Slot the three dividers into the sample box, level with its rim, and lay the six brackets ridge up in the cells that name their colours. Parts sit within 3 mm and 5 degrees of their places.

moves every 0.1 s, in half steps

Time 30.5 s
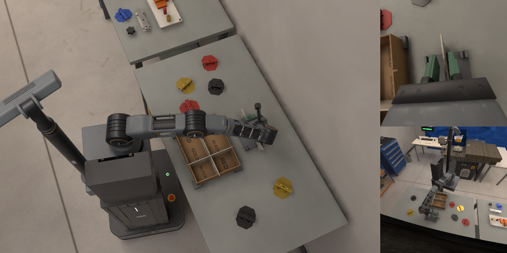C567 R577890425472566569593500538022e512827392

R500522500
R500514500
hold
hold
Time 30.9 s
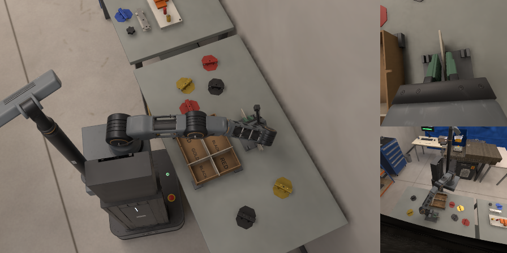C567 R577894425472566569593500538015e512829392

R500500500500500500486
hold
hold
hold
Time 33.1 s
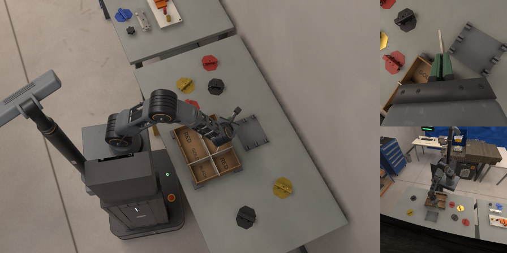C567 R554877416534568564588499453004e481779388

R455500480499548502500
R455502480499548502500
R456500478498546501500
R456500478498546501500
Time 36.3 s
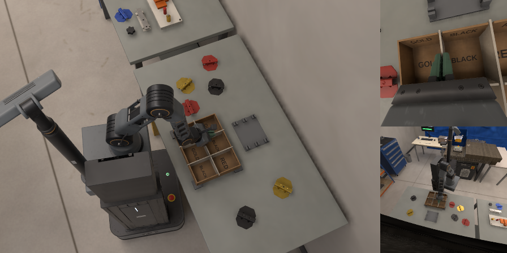C567 R535894406569567528538500407004e480778392

hold
R500500500500500500513
hold
hold
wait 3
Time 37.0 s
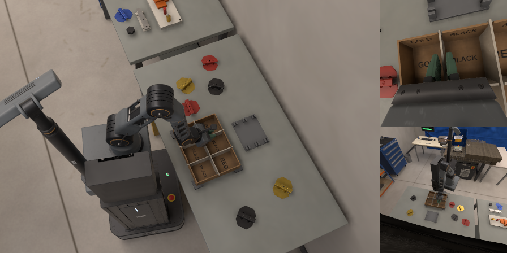C567 R535894406569567528538500407015e480778392

hold
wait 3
R500492500
R499482502
R496464507500496500500
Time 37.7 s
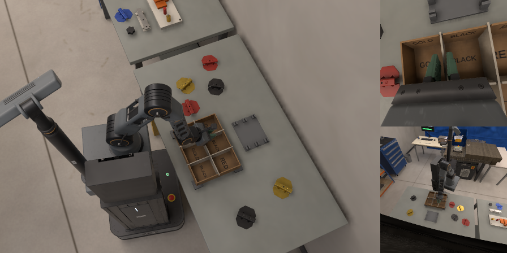C567 R535892406569567528538500407017e478777392

R492454515499488502503
R484462530497470505500
R472480548496454507509
R463494565492440509500
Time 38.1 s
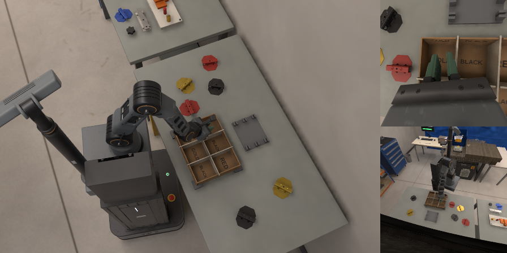C567 R531885414558570542559500419019e469772392

R456500576490428509516
R450504579490422509500
R450504577488422510508
R449502575488422508500
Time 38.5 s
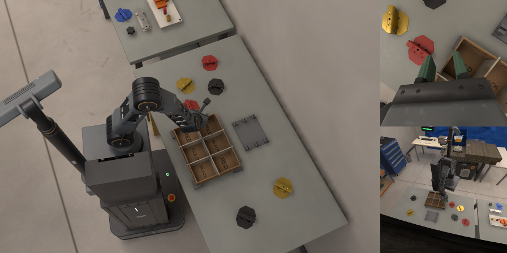C567 R521885430525577559592499462040e469772395

R449504574487422506500
R451508573487422504500
R454514570488424501500
R461528557489436499500
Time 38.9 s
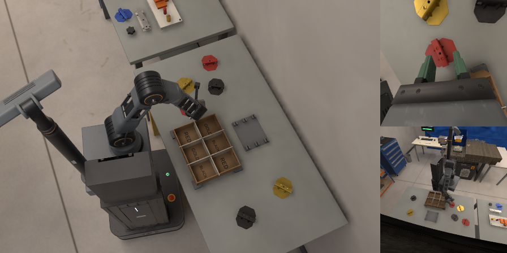C567 R511887445492583556599500515040e471774402

R467538545491450498500
R479530529496466499500
R490516515498482501500
hold
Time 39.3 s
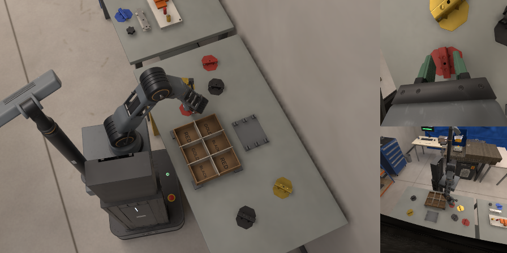C567 R507893450481585549593500536040e476778408

hold
hold
R499506498
R498514499
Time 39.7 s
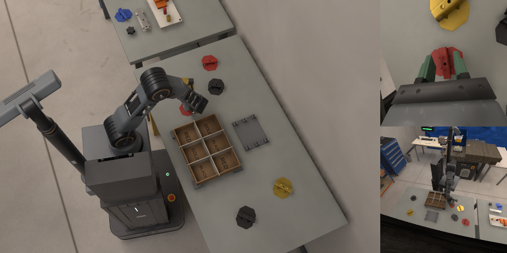C567 R507894450481585550593500536040e476778409

R498524499500498500500
R499528498
R500528500
R500522500502500499490
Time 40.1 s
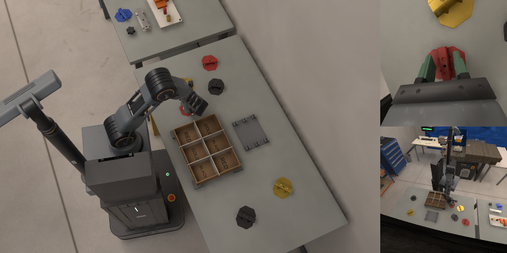C567 R507899450481585550593500536040e480781410

R500516500
hold
R500504500
hold
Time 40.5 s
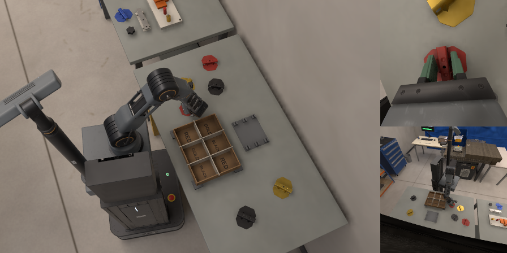C567 R507901450481584550593500536030e482783411

R500500500500500500469
hold
hold
hold
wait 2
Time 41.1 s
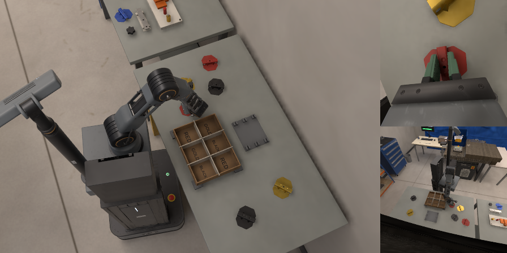C567 R507901450481584550593500536020e482783411

R500492500
R500480500
R501456496
R505434488
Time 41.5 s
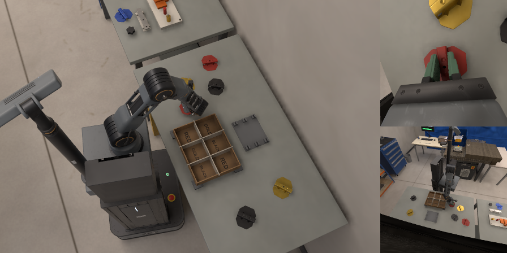C567 R507897450481584550593500536020e479780409

R518430468
R532440445498500501500
R548462417
R557484398
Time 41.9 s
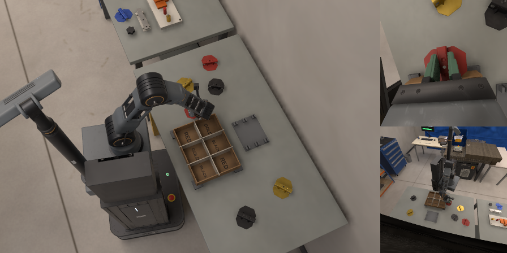C567 R515884436481585550593500536020e473775401

R562498386
R564502383500498500500
R564502383
R566502383
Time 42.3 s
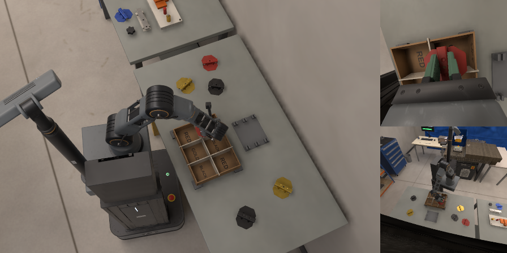C567 R528884412480584550593500537020e480778391

R566502383498500501500
R566502383
R565502387
R560502393
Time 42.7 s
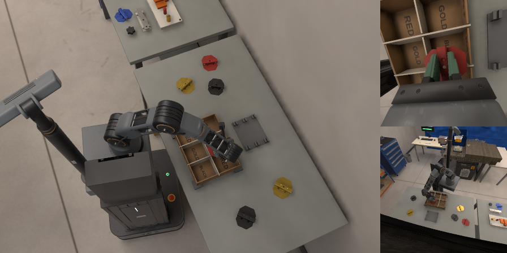C567 R541884388480584550593500537020e487785380

R547502413
R532504440
R518510470
R509514487
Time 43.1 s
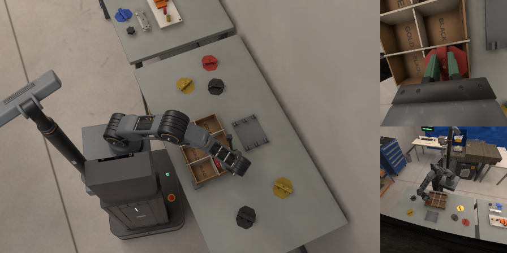C567 R547885377480585550593500537020e492791373

R503510497
hold
hold
R501506502500498500500
R501512504501498498500
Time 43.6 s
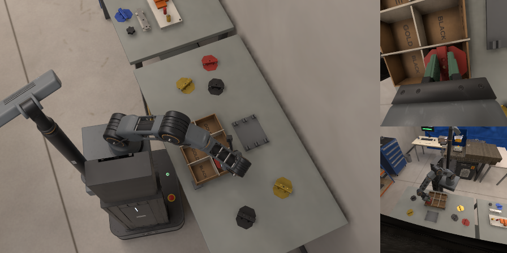C567 R547886377480585549593500538020e493793373

R503524503
R500536500
R500544500
R500542500
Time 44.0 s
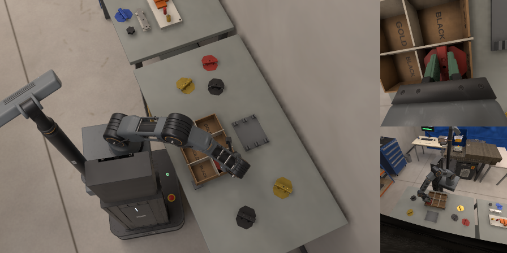C567 R547892377481584550593499538020e495796372

R500534500
R500528500
R500518500
R500510500500500500512
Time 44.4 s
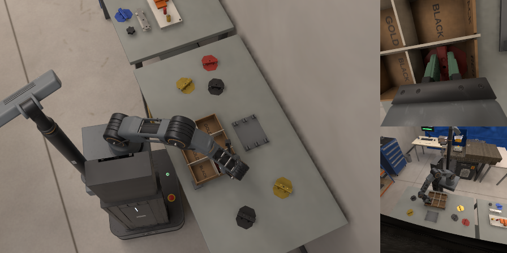C567 R547900377480584550592499538020e498800372

hold
hold
hold
hold
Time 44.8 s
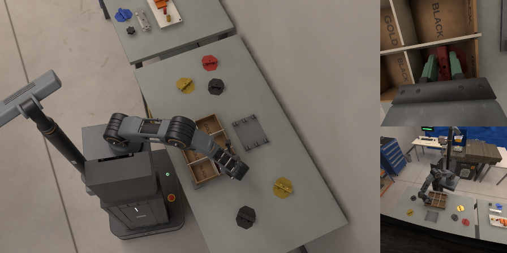C567 R547900377480584550592499538032e498800372

hold
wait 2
R500492500
R501482502499500498500
R501460504498498492500
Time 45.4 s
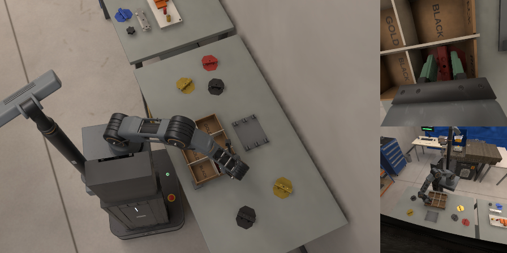C567 R547898377481585550592498538032e497799372

R500442508495492489500
R499440523493478483500
R493452542491460482500
R490474565490436480500
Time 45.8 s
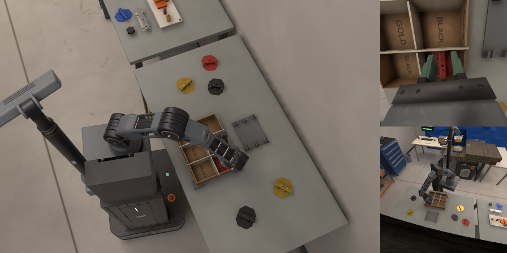C567 R547887382483589543585491552032e491790377

R491490582487418479500
R491500590487408479500
R490500595489404478508
R490502593492404479500
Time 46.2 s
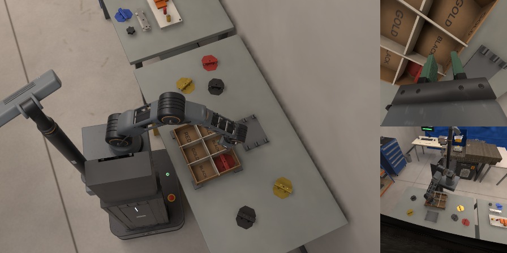C567 R545886397477594524544487589032e489786391

R490500595492402479500
R492502594491402482500
R493500596491402484500
R495500597493402483500
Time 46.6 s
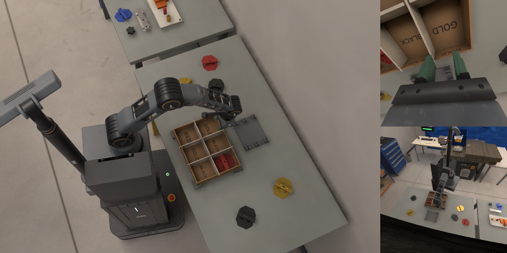C567 R543887420483599500464494593040e487785404

R495500595494404485500
R495500595492404486500
R495500597492404486500
R498498599492404486500
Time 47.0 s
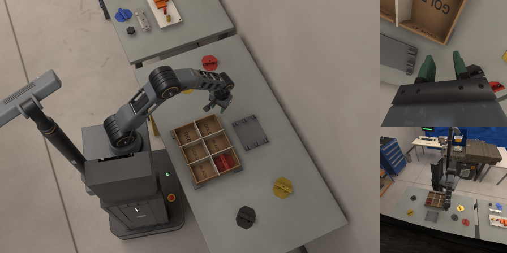C567 R542887440499599487412505547040e483785416

R496498599490406486500
R496500599488408487500
R496500601487408485500
R496498601487410485500
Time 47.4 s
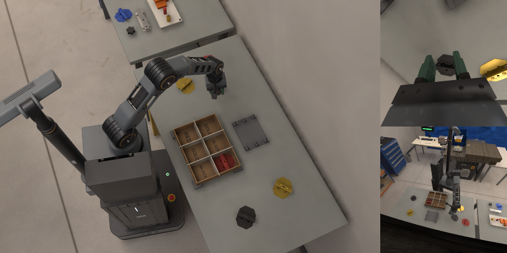C567 R542886459516597484402514488040e478788427

R495498602485412486500
R496498601483414484500
R496498601483414484500
R495498604482416482500
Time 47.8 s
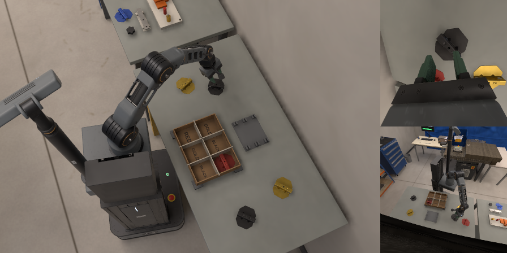C567 R541886483537592491438518424040e475792436

R495498604482418480500
R493502604481420478500
R495508602479424479500
R494524587480436481500
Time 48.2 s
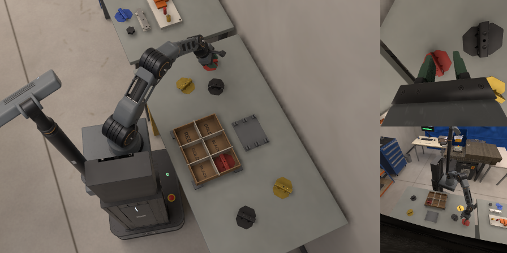C567 R540886502550586503485512402040e472798444

R496536570483448484500
R497532545489466491500
R500516521494484495500
R502504506
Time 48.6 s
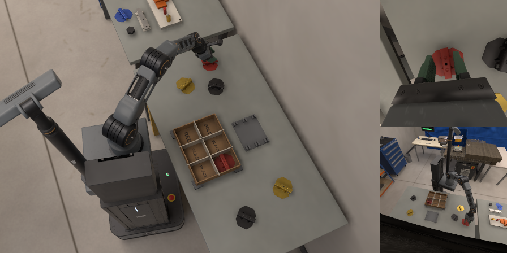C567 R539892515556582511519500402040e472805450

hold
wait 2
R502500499500500500500
R500502500
R498508499
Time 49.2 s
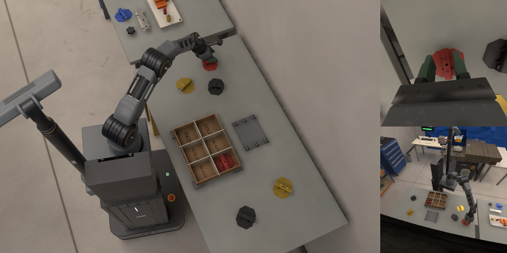C567 R539893515556582511520500402040e472806450

R497516497
R497524497
R499528498
R498530499500498500500
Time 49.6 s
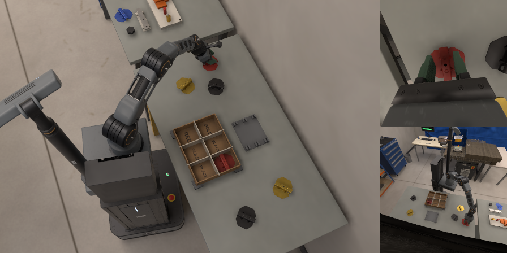C567 R539897515556582511520500402040e472808451

R499526498500498500490
R500516500
R500510500
hold
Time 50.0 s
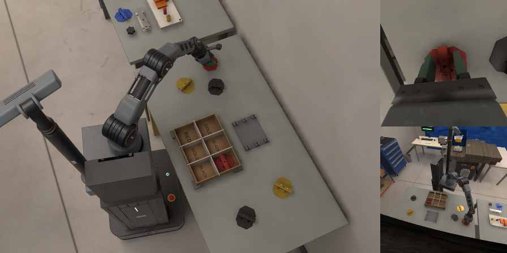C567 R539901514556582512521500402037e473810451

hold
hold
R500500500500500500470
hold
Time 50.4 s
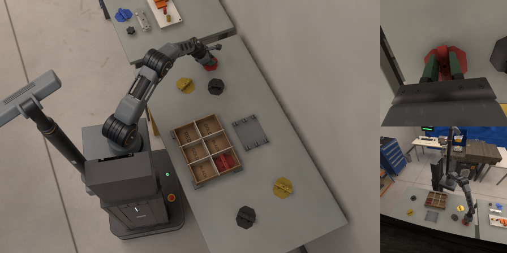C567 R538901514556582512521500402022e473810451

hold
hold
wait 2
R500492500
R499480498
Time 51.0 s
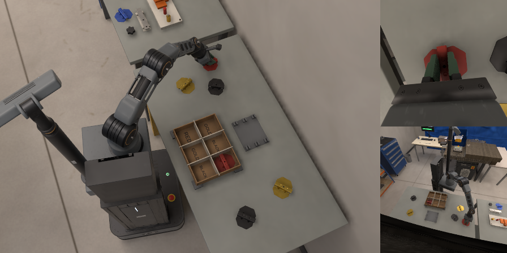C567 R538901514556582512520500402020e473810451

R497456490500504500500
R496436478500508500500
R488426451500518500500
R479436421500528500500
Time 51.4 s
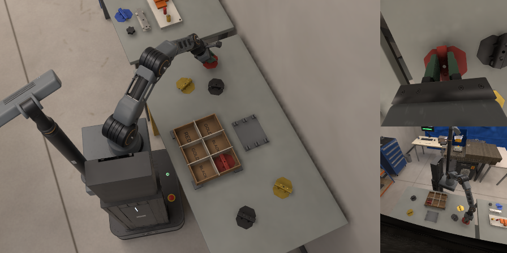C567 R537890510557582508514500401020e470800447

R473458393500538500500
R468480378500544500500
R467496372500546500500
R465500368498548501500
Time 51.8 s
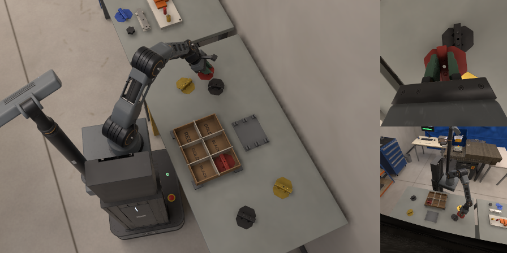C567 R531884486557582492485501401020e466787437

R465500368498548501500
R463500369498548501500
R463500369500548500500
R463502369500548500500
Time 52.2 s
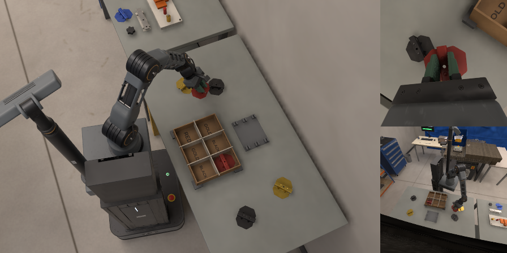C567 R523884459551582473453501412020e463779428

R462502370498548501500
R462500371499548502500
R462500370500548500500
R462500370500548500500
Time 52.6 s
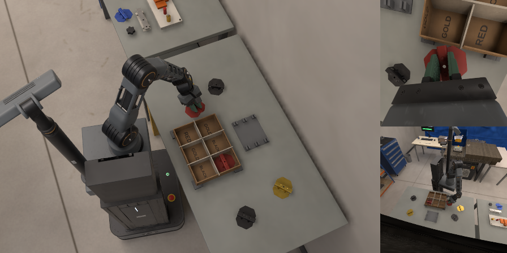C567 R516884432539582458427501432020e461773418

R461500376498546501500
R465500387498542501500
R472502410500534500500
R481502437500524500500
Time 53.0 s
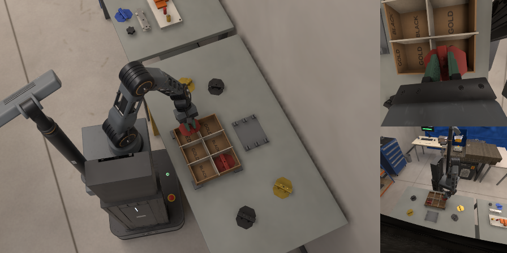C567 R509884411527582449411500454020e459770409

R490508465498514501500
R496512487
R499510498
hold
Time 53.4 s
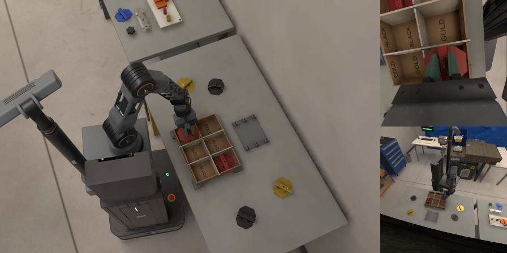C567 R507886404522582447408500462020e461771409

hold
hold
R498506499502500499500
R496514499
